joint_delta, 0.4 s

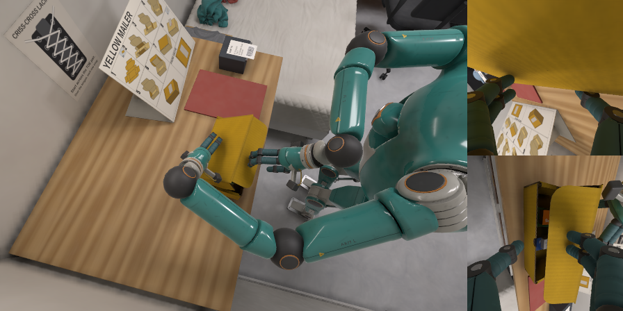R joints 121 -7 -73 75 54 -86 85, 405 310 147, 56 23 -79, 73 31 61, 62, tips 0 -40 145, 12 39 147, -12 39 147. L joints 56 59 -1 73 91 -94 -87, 582 351 101, 20 -61 -77, 19 79 -58, 88, tips 0 53 146, 12 -52 147, -12 -52 147. Torso joints 419. Base. Camera 399 530 741, 15 -31 -94, -84 -54 5

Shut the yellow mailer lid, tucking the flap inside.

R471493393570358521635499t500500500i500500500m500498500 L514500483494491487483499t500500500i500500500m500500500 B500500500
